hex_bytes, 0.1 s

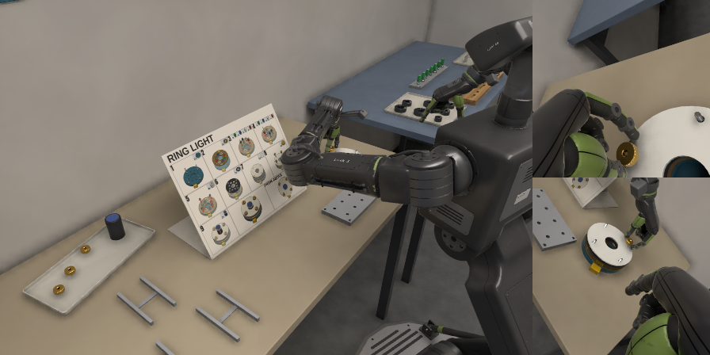R 542 574 1171, -1 100 -1, -98 -1 22, 72, tips 15 -12 123, 15 105 124, 7 44 75, -10 40 67, -21 39 59. L 215 707 1255, 0 100 0, -15 0 -99, 5, tips -1 -33 125, 31 -62 126, 7 -44 72, -10 -41 64, -22 -40 57. Base. Camera 1614, -1 55 83, 100 2 0

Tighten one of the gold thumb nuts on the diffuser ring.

80080080080080080040E800800800800800800800800800800800800800800800800800800800800800D6284A8158007B77EB800800800800800800800800800800800800800
